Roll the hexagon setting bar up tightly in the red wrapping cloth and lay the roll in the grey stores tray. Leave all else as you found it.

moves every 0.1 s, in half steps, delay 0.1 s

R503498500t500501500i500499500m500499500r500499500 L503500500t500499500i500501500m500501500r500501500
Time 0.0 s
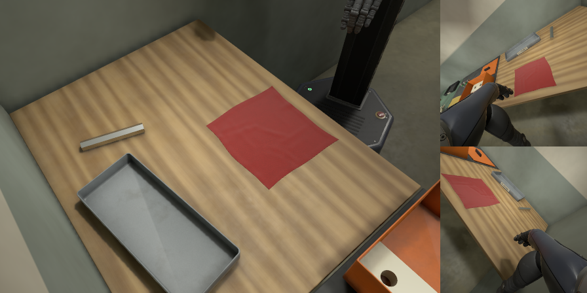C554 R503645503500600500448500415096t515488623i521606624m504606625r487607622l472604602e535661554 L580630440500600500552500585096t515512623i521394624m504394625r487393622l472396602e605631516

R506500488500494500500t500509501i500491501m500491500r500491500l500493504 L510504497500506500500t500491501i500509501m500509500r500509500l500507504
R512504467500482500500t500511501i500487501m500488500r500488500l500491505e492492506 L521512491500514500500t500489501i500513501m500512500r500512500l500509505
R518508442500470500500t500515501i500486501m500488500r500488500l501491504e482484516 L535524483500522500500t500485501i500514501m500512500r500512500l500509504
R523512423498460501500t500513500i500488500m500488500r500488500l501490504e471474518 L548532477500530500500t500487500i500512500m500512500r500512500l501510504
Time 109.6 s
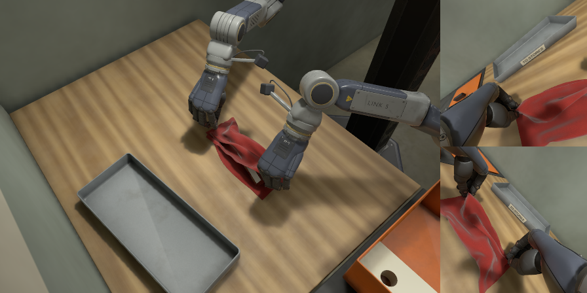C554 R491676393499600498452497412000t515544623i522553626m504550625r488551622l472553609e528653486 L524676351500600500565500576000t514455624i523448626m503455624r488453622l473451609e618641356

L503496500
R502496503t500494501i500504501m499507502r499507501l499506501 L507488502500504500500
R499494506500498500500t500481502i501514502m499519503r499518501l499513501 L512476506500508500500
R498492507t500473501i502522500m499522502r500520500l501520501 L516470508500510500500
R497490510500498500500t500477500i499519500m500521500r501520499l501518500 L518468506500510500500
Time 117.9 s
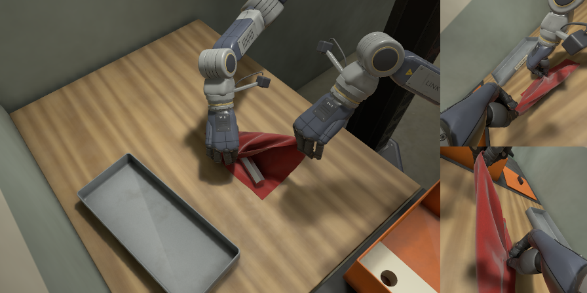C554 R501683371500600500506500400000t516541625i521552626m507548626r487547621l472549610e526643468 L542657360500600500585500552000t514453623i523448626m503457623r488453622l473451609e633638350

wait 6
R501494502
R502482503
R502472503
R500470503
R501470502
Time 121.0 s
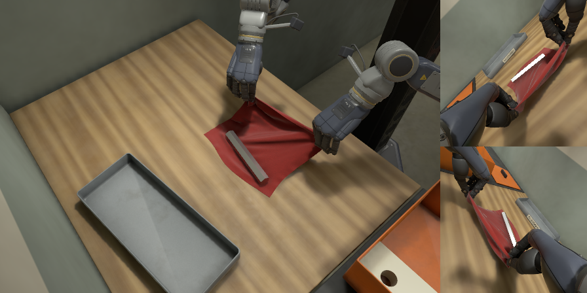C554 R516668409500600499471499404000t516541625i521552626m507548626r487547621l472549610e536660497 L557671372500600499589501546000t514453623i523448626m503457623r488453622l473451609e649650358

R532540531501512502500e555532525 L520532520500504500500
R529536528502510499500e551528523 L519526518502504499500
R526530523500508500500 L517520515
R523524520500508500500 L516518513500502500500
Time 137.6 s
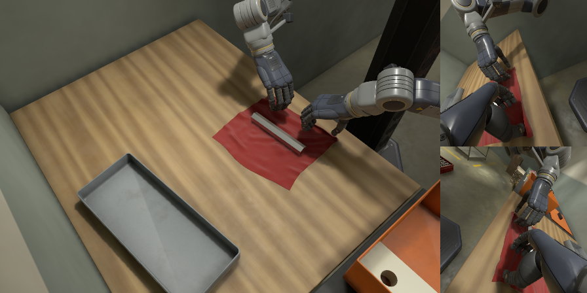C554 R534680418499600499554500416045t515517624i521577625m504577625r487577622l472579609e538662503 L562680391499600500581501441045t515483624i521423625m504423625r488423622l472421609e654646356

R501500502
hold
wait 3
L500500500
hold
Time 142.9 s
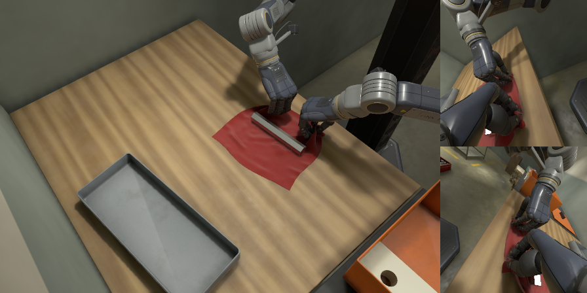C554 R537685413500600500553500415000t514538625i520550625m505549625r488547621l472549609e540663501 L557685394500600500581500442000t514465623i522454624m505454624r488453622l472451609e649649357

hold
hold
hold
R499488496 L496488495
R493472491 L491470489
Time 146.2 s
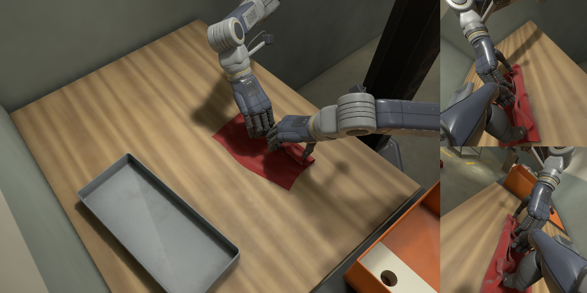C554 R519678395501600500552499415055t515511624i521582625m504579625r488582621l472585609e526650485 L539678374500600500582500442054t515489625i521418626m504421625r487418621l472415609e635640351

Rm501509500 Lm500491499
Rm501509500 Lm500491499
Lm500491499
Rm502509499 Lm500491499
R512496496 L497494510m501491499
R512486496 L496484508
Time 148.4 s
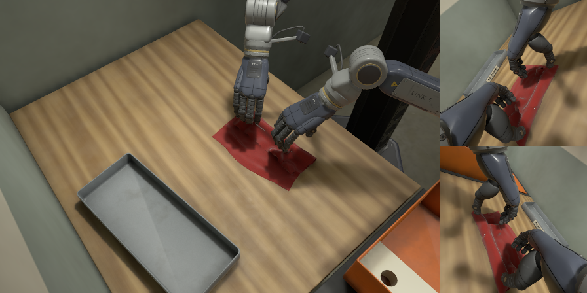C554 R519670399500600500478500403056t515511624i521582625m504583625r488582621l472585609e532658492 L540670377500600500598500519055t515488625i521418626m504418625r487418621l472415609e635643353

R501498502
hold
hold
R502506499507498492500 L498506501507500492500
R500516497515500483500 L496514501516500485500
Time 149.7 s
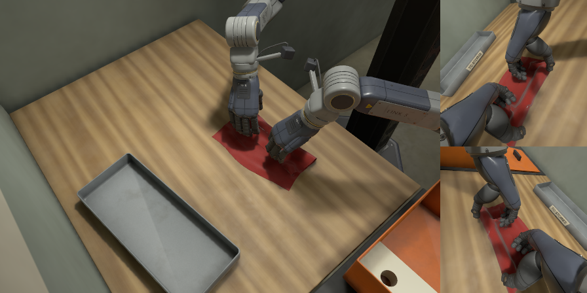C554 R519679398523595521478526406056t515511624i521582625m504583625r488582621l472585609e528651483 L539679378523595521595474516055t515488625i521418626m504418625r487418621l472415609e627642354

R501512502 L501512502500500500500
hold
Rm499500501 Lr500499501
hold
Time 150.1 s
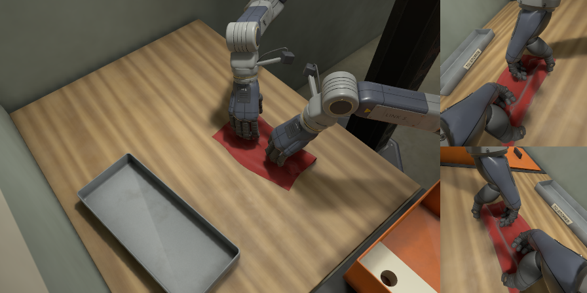C554 R519682398523595521478526406056t515511624i521582625m504582624r488582621l472585609e529653484 L539682378522595521595474517055t515488625i521418626m504418625r487418621l472415609e628643355

Rt500504500i500496500m500497501r500496500l500495500 Lt500497500i500504500m500504501r500504501l500505500
R501498502t500512500i500488500m500489500r500488500l500487500 L501500502t500489500i500512500m500512501r500512500l500513500
Rt500512500i500488500m500488500l500487500 L501498502t500488500m500512500r500512500
Rt500511500i500488500m500488500r500489500l500490500 Lt500489500i500511500m500511500r500511500l500510500
R500498503t500502500i500499500m500500501r500495500l500497500 L503498500t500496500
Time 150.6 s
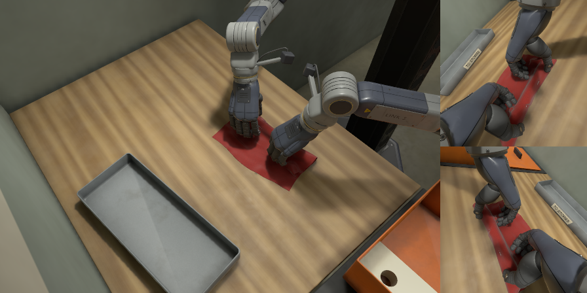C554 R519682398523595521478526406038t515520624i521572625m504573625r487573621l472574609e529653484 L539682378523595521595474517037t515480625i521427626m504428626r488427622l472426609e628643355

Rt500509498i500496499m500499499r500495500l500497500 Lt500496500m500503500
Rt501517496i499491498m500497499r500496500l500496500 L503500500t500495499i500506499m500502499r500506500l500507500
Rt501518495i499490498 L503502500t500488497i500510498m500504499r500507500
R500502503t500514497i500491499 Lt501483495i500513497m500505498l500506500
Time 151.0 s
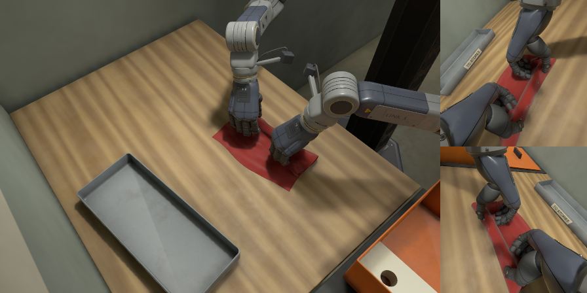C554 R519682399523595521478526406029t516525624i521570625m504569625r488566621l472569609e529653484 L539682377522595521595474517030t516477625i521430626m504433625r488434622l472432609e628643355

Rt499509498i500493499r500498500l500498500 Lt500489498i500509498m500502500
Rt498507499 Lt498493498e501496494
R504506505497500505500t497503499i500494499r500498500l500498500 L504504502494500505500i500508498
R505504506490500513500 L507502505487500513500
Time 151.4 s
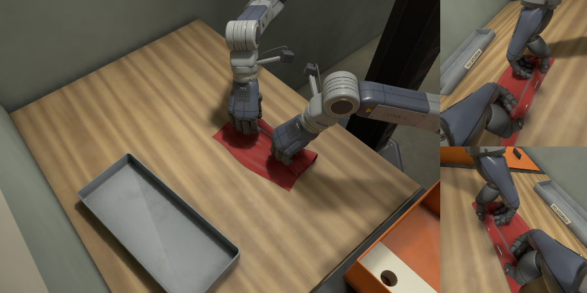C554 R519682399523595520478525406024t518529624i521569625m504566624r488563621l472565609e529653484 L539682377522595521595474517025t518474624i521430626m504437625r488440622l472438609e628643354

R507502509482498519500 L511500507482500519500t498493499
R510502513477498526500 L512500509477500523500
R510500513475500527500 L512500509474500525500t498493499
R510500513475500527500t498504500 L512500509473502527500
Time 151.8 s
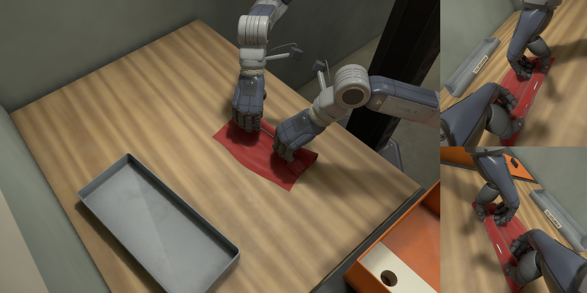C554 R520682399509599508475510404024t518528623i521569625m504566624r488562621l472564609e534659491 L540682378509599509598490520024t518473624i521431626m504436625r488440622l472438609e634646355

R510500513474500528500 L513500510473502527500t498496499r500501500l500501500e544526521
R510502513474500528500 L513502510474500525500t498498500i500506499
R510502513475500527500t499504499i500493499m500499500r500499500l500499500 L512502509475500527500t498500500
R510504513475500527500t499505499i500492499m500498500 L510504510474500528500i500505499
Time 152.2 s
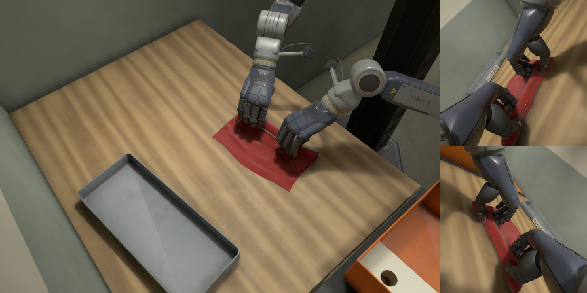C554 R521681401488599488475485404022t517530624i521569626m504566624r488562621l472564609e549668500 L542681379488599488597514519022t517471624i521431626m504436625r488440622l472438609e644653360

R511506511475500527500t499506498i500491498 L511504511473500527500t498500500
R510504510475500527500t499503499i500492498r500499500l500499500 L511504511474500525500e545522538
R508504507480500523500t499498501i500494499m500501501 L509504508479500522500t499500500e539514530
R504504505486500518500 L507504505484502515500t499500500e529510523
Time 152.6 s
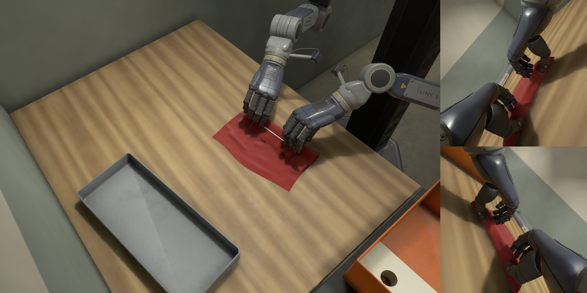C554 R522681402469590469480463409019t517532623i521569626m504564624r488561621l472563609e577675503 L543681381468590470592537514023t516472624i521431626m504436625r488441622l472439609e655660370

R501504504493500511500t499498501e565494479
Rt499498500r500499500l501499500 L500504500497500502500i500504500
hold
L501502502
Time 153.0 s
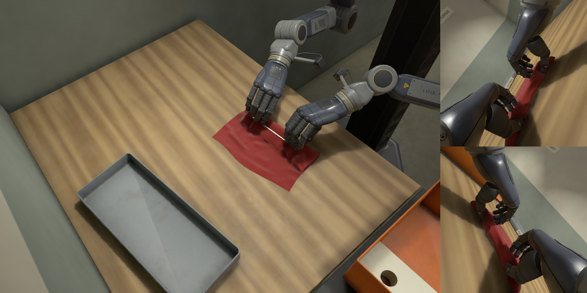C554 R523681403462585464484455412023t516529624i521569626m504565625r488561621l472562609e592674499 L543681381461585464589545511024t516473624i521432626m504436625r488441622l472439609e659661373

Li500505499r500501500
Ll500501500
hold
Rt499501500
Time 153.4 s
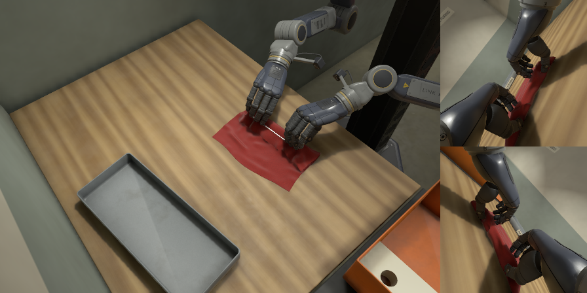C554 R523681403462585464484455412024t516527624i521568626m504565625r488560621l473562609e592674499 L543681381461585463589545511024t516473624i521432626m504436625r488441622l472439609e659661373

Rt499499500i500499499m500502500r500503501l499503501 L500502500502500499500t499501500i500502499m500497500r500497500l500497501
Rt499492501i500505500m500509501r500511501l499512501 Lt499507501i500495500m500490501r500487501l499488501
R498500501503500498500t499487500i500511500m500515500r500520500l500515501 L499502498502500496500t499513500i500488499m500485500r500482500l498482501
R499500498503500495500t499487500i500512500m500514500r500516500l501515500 L499500498503500495500t499512500i500488500m500486500l501483500
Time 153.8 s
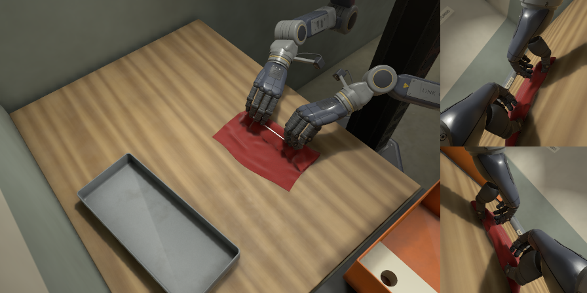C554 R523681403462585464484455412028t516525624i521570625m504568625r488563622l472565610e592674499 L543681381462585464589545511028t516475625i521431626m504433625r488438622l472436610e659661373

R498498497505500493500i500510500r500511500l501512499 L497498500505500493500i500491499r500490499l501488499
R500498497507500492500t500495500i500504500r500505500 L497500500507500492500t500506500i500497500r500493499l502494499
R500500497507500492500 L496500498507502492500t501505500
R498502497507500492500i500499500 L496502495507502492500t501505500r500497500
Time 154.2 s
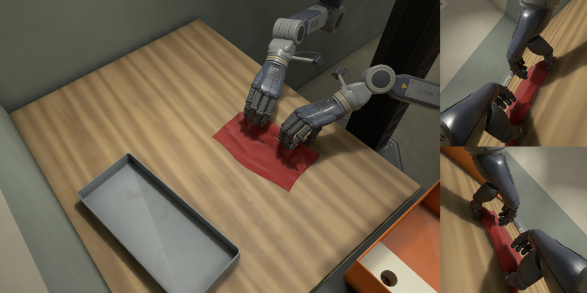C554 R522682402466588468482460410053t514514624i521582626m504581626r488581622l473583610e581675503 L543682381466588468591540513051t514485624i521419625m504419625r488421622l472418610e656660371

R498502497507500492500t501498500e431492513 L496502495508500494500
R498502497508500494500 L496502498508500494500
R498502497506500495500 L497502500505500493500
R500502497502500496500 L499502498t501503500
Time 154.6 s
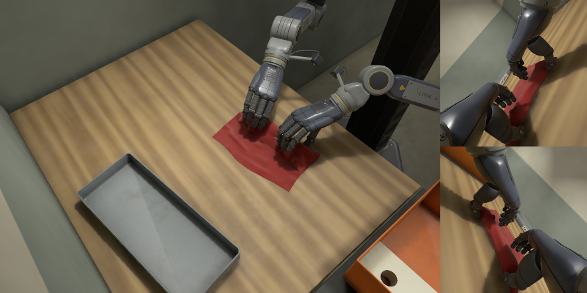C554 R522682401471592473479466408054t515513624i521581626m504581626r487582622l473584609e567674506 L542682380471592473593533514053t515488624i521419625m504419625r487418622l473417610e653659368

R502502499500500497500 L500502500502500499500
hold
Rt502499501
hold
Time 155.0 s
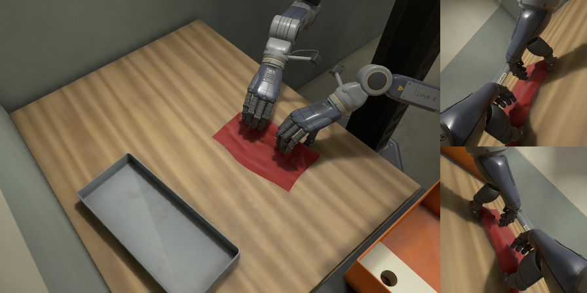C554 R522682401473593475478468408055t514512624i521581626m504581626r487582622l473584609e563673506 L541682380473593475594531514054t515488624i521419625m504419625r487418622l473417610e651658367

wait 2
R499504498502500499500t502505500i500494500m500494500r500494500l500495500 L498504497503500498500t501495500i500506500m500506500r500506500l500504500
R495504497505500496500t501511500i500488500m500488500r500488500l500489500 L496504495505500496500t500488500i500512500m500512500r500512500l500510500
R493506495505500493500i500487500m500488500r500488500l500489500 L496504495506500495500i500512500m500512500r500512500l500510500
R498504497505500493500t500511500i500494500l500489500 L498502497506500495500t500489500r500511500l500510500
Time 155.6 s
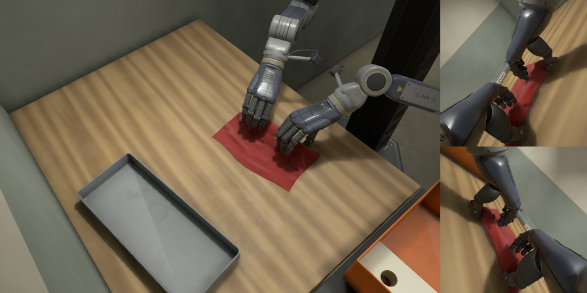C554 R521682401475594477478471407045t515516625i521576626m504576626r487576622l473578609e560672505 L541682379475594476595529515045t515485624i521424626m504425625r487423622l473421610e650658366

R500502500505500493500t500505500i500494500m500494500r500494500l500496500 L499500498503500495500t500495500i500506500m500505500r500505500l500504500
R501502502503500495500t500505499i500494499l500496500 L500502500503500495500t500496500r500503500l500504500
R501502502t500503499i500495499m500499500r500496500l500497500 Lt500495499i500506499r500505500l500506500
R501504502502498499500t500513497i500490498m500498499r500495500l500494500 L503504500502500499500t501485496i500511497m500504498r500506500l500507500
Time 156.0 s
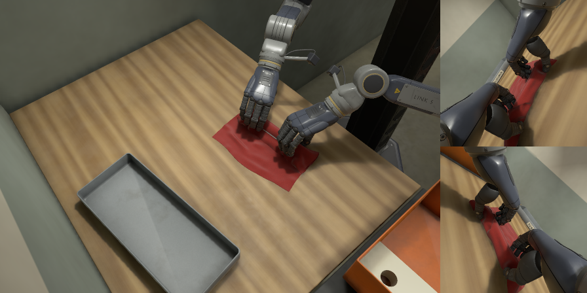C554 R521683400479596480476475406032t515522625i521572627m504566626r487567622l473569609e555670504 L541683379479596480596524516033t515479625i521429626m504433625r488433622l472430610e648656364

Rt501521495i500486497m500496498 L503504500502500499500t501476494i500516496m500506498
Rt501526493i499483496m500494498 Lt501475493i500517496m500506498
R502502503
Ri500481495r500499500 Li500518495m500504499r500501500l500502500
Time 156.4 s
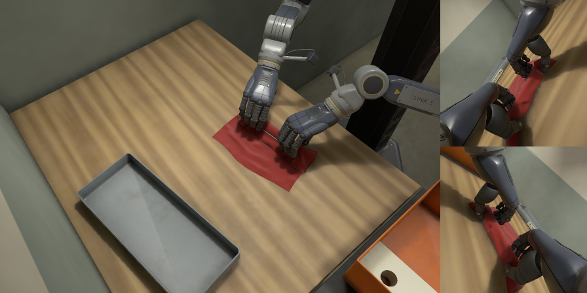C554 R520683400480596481476476406026t518528624i521573627m504564624r488562622l473563609e554670504 L541683379480596481596523517025t519473624i521428626m504438624r488439622l472437610e648656364

Rt498518495i501482496r500498500l500499500 L501500502t498481494
Rt498515495i501483496 Lt498483495i500518496r500502500
R501504502t498513497i500485497m500498500l500499500 Lt498484495i500517496m500503499
Rt497511497i500486497l500499500 Lt497486496i500516497m500502500
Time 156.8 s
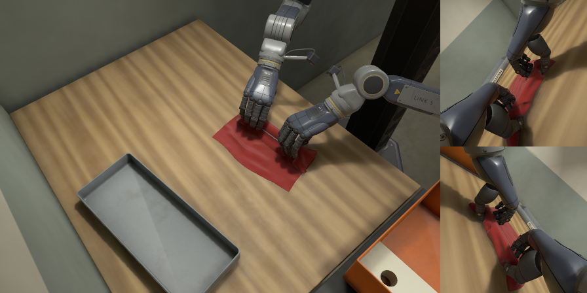C554 R521683401480596480476476406023t519529624i520572626m504562625r488560622l473562609e555670504 L541683379480596481596523517024t519473624i521429626m504438624r488441622l472439610e648656364

Rt497509498i500487498m500499500 Lt497487497i500515497l500501500
Rr500499500l500499500
R500504503t498514496i500485497m500498499 L501498502t498482495i499517496m500504499r500501500
R500500503 L501496502
R500496503503500498500t498513496 L501492502500502497500t497483495l500501500
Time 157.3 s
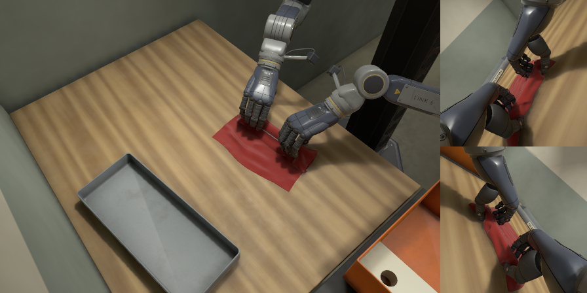C554 R521683401480596480476476406023t519529624i520572626m504562624r488559622l472561609e555670504 L541683379480596481596523517024t520473624i521429627m504439625r488442622l472440610e648656364

R498490501506500495500t497512497 L502486499503502495500t497484496
R497486500511498491500t497506499i501489498m500500501 L500482497510500490500t497485496i500515496r500501500
R497484500516498485500m500501501 L498480497515500483500t497486497i500515497m500502500
R496486498520500480500i500491498m500500501r500499500l500499500 L498482497518500478500t496488497i500514497l500501500
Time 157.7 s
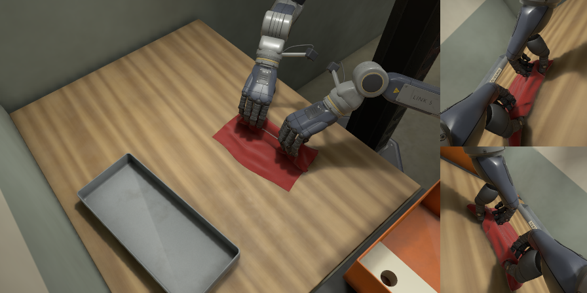C554 R520680400486598487475483405016t518533623i521567626m504562625r488559622l472561609e548668502 L541681379486598487597516518018t519470624i520433626m504440624r488443622l472440610e646654362

R495488497523500474500i500494499l500498500 L498488497523500474500t497498500i501507499r500501500
R496490495525500473500t499496501i500500501m501500500r500498500 L496492495526502475500t498505502i501502500m500499501r500502500l500502500
R498492497523500474500i500501501l500498500 L496494498526502475500t499508502i501499501e459466477
R498494497523500474500r500498500 L496494498523500474500t499505502i500499501m500500501r500502500l500503500
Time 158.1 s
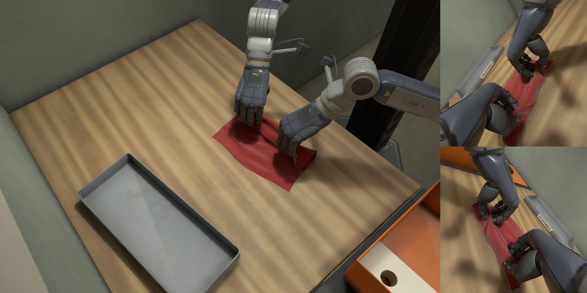C554 R520678400505600504474506404013t516533624i521561625m504561625r488558622l472559609e534659494 L540679378505600505598494519010t516466623i521441625m504441625r488444622l472442610e637647356

R498496497524498476500t499499500m500499500 L498496497523500474500t500502500m500501500r500502500
R498498497523498477500i500499500 L498498497523500477500i500501500
R498500497518500481500 L496498498518500481500t500499500i500502500m500502500r500502500l500502500
R500500500509500488500 L498498501510500490500
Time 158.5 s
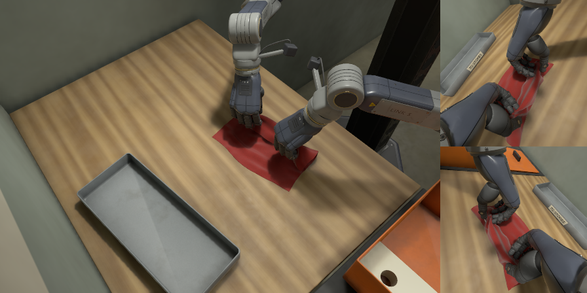C554 R520678400523595522478527406015t515531624i521561626m504561625r488556622l472558609e527651485 L540678378524595522595473516013t515469624i521441626m504441625r488446622l472444610e628642353

R501498502502500496500
Rl500499500 L503498500500500500500t500499500r500501500
Lt500498500i500501500m500501500r500501500
L501500502l501501500
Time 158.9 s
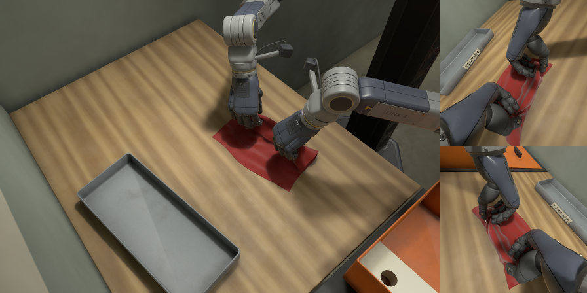C554 R520678400527593524478530407015t515531624i521561626m504561625r488556622l472558609e526650483 L540678378527593524594469515011t515469624i521442626m504443625r488448622l472446610e626641353

Lm500501500r500501500
Lt500499500i500501500m500501500r500501500l500502500
R500502503 Li500502500m500501500r500502500
Lt500499500m500501500
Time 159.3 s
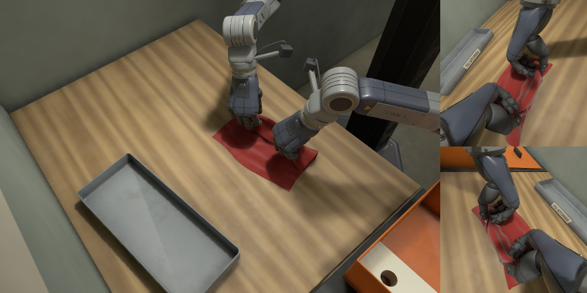C554 R520678400527593524478530407015t515531624i521561626m504561625r488556622l472557609e526650483 L540678378526593524594469515008t516467624i521444626m504444625r488449622l472448610e626641353

R501500502 Lm500501500
Lt500498500m500501500r500501500l500501500
Li500501500m500501500
Ri500501500m500501500l500501500 Lt499500500i500500499r500499500l500500499
R501498502498500504500t500494501i500507501m500507501r500508501l499508501 L501496502497500502500t499507501i500492501m500492501r499491501l498492501
R502496503495500507500t500486501i500516501m500514501r500519500l499517501 L501496502495498507500t499517500i500484500m500485500r499480501l498478502
